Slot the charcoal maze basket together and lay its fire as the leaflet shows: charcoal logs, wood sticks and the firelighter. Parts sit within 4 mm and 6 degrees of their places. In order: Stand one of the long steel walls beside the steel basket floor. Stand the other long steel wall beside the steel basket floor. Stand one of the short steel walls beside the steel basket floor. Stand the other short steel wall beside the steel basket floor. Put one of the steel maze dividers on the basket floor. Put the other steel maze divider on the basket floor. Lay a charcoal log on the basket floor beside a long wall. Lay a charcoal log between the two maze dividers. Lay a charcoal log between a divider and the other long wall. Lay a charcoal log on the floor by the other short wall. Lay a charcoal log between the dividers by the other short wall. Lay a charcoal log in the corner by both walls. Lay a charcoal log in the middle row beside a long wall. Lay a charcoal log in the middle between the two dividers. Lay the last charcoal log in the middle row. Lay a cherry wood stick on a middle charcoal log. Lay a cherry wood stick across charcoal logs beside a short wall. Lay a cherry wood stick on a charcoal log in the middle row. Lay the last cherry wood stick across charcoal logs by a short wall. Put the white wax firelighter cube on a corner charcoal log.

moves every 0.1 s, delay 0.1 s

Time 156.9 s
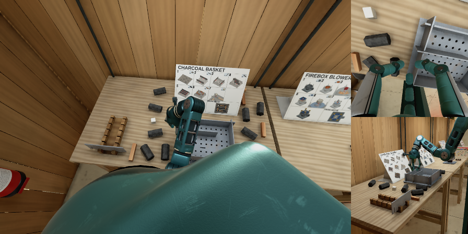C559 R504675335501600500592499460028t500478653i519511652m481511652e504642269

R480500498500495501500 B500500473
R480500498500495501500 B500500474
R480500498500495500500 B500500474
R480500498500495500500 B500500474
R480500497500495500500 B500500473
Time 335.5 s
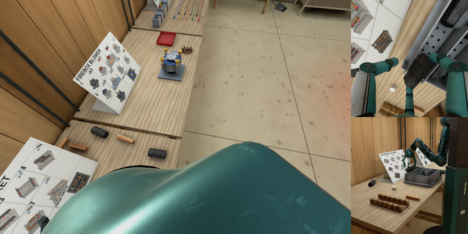C559 R416660221486599503596514478083t500463652i549528652m451528652e488647236

R511503517501498500500
R506503510
R503502505
R502501502
hold
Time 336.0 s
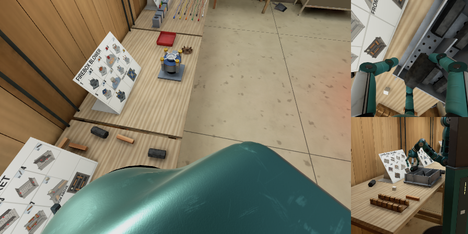C559 R419662226486599503597514480083t500463652i549528652m451528652e494648238

R500500500
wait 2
R500502499
R500506499
R500512499
R501517499
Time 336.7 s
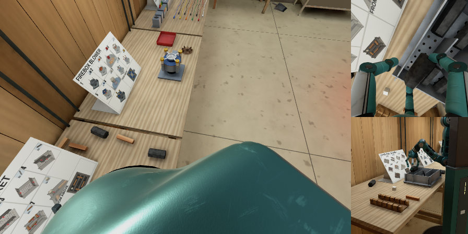C559 R419664226486599504597514480083t500463652i549528652m451528652e495648239

R501520499
R501521500
R500522500
R500521500
R500519500
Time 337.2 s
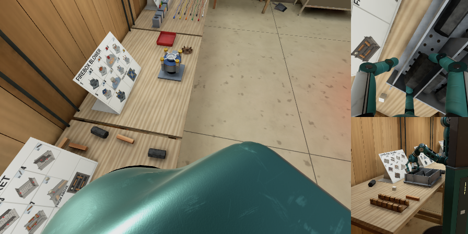C559 R419674226486599504597514480083t500463652i549528652m451528652e501648241

R500517500
R500512500
R500508500
R500505500
R500503500
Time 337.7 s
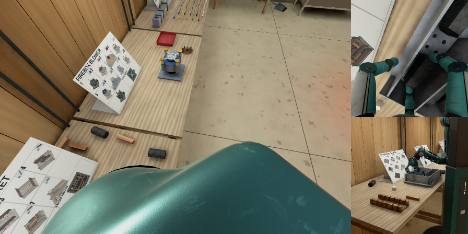C559 R419681226486599504597514480083t500463652i549528652m451528652e503647242

R500501500
hold
hold
Ri510506500m490506500
Ri513507499m487507499
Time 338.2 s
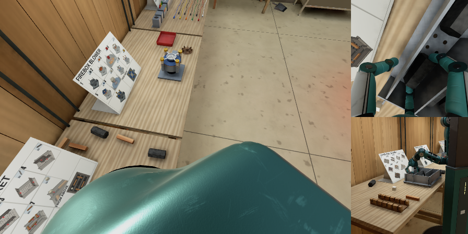C559 R419682226486599503597514480084t500463652i550529653m451529652e503647242

Ri515508498m485508498
Ri506504499m494504499
Ri498499500m501499500
Ri495497501m507496501
Rm506497501
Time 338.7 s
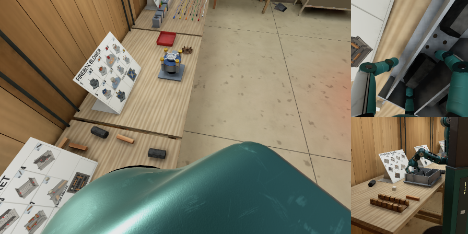C559 R419682226486599503597514480098t500463652i559534652m441534652e503647242

Rm503498501
Rm500500501
Rm499501500
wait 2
R499499501497500500500
R499497502493500501500
R498494503490500502500
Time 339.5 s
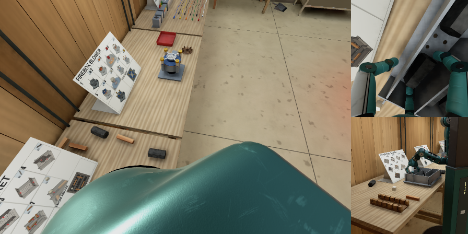C559 R419682226486599501597514479096t500463652i557533652m443533652e504647242

R498493503487500503500
R499492503485500503500
R500492502485500503500
R499492501485500503500
R500494501486500503500
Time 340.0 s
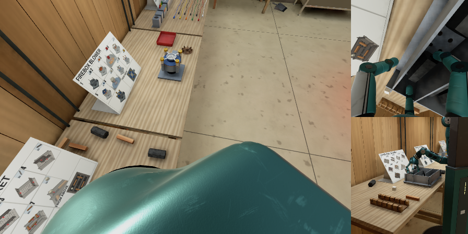C559 R418678226481595477596513476096t500463652i557533652m443533652e509647240

R500495500487500503500
R500495499488500503500
R499496498490500503500i499499500
R499497497492500502500
R499499495i498499501
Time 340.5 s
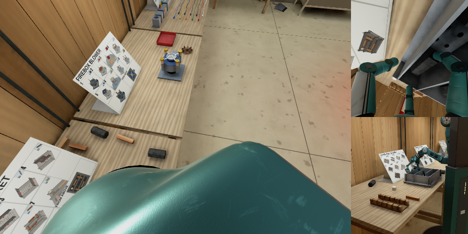C559 R418675225476587457595513473096t500463652i557533652m443533652e511646237

R499500493
R499501493
R499500494
R499500495i500500499
R499500495i501501499
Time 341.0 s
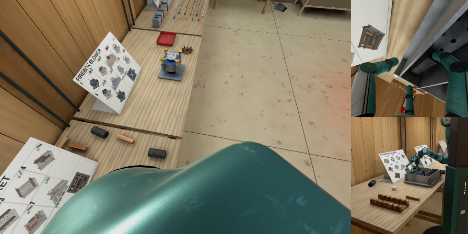C559 R417675222476586455595513473095t500463652i556532653m443533652e511646238

R499500496
R500500497
hold
Ri499499501
hold
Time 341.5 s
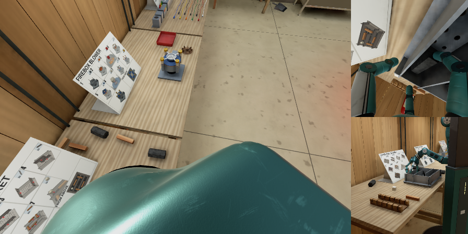C559 R417675221476586455595513473096t500463652i557533653m443533652e511646238

Ri498499501
Ri497498501
hold
Ri498499500
Ri500500499
Ri501501499
R500499501
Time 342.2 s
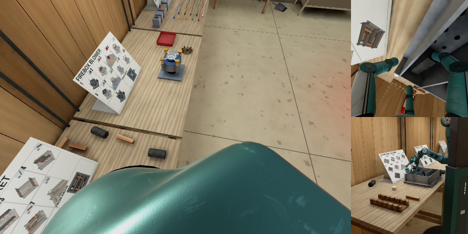C559 R417675221476586455595513473094t500463652i555532653m443533652e511646238

hold
R500497502
R500494503
R500487503
R500480502
